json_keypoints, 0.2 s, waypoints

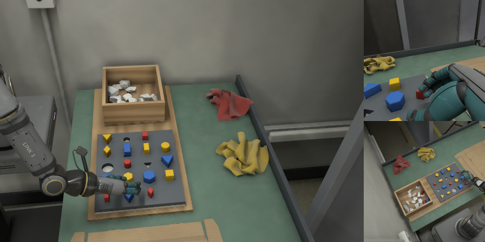R 416 -213 83, 53 57 -63, 78 -62 8, 33, tips 13 16 104, 18 62 105, 3 62 106. Base. Camera 421 -851 897, 15 72 -67, 99 -16 5
{"arm": {"points": [353.0, -281.9, 158.6, 395.5, -196.7, 81.0, 436.9, -230.0, 85.4], "thumb": [12.9, 16.4, 104.4], "index": [17.6, 62.4, 105.2], "middle": [3.4, 62.1, 105.6]}, "base": [0.0, 0.0, 0.000]}

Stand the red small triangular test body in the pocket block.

{"arm": {"points": [378.7, -246.1, 170.5, 416.3, -173.1, 80.4, 451.4, -197.8, 85.3], "thumb": [12.9, 21.4, 104.4], "index": [17.6, 57.5, 105.2], "middle": [3.4, 56.1, 105.6]}}
